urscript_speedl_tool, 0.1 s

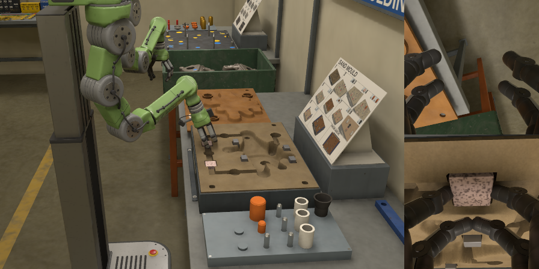R 36 794 1586, 38 93 3, -8 0 100, 34, tips 19 -24 146, 18 26 146, -18 7 141, -18 -6 140. L -210 696 2104, 0 100 0, -97 0 25, 63, tips 18 39 147, 18 -39 147, -18 -39 147, -18 39 147. Base. Camera 891, 0 43 90, 100 0 0

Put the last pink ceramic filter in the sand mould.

speedl(in_tool([0.003, -0.001, 0.004, 0.00, 0.00, 0.00]), a=5) # right
rq_move(197) # right
set_thumb([0.000, -0.061, 0.016]) # right
set_index([0.000, 0.090, 0.025]) # right
set_middle([0.000, 0.021, 0.006]) # right
set_ring([0.000, -0.021, 0.006]) # right
speedl(in_tool([0.000, 0.000, 0.000, 0.00, 0.00, 0.00]), a=5) # left
rq_move(128) # left
set_thumb([0.000, 0.000, 0.000]) # left
set_index([0.000, 0.000, 0.000]) # left
set_middle([0.000, 0.000, 0.000]) # left
set_ring([0.000, 0.000, 0.000]) # left
set_base([0.000, 0.000, 0.00])
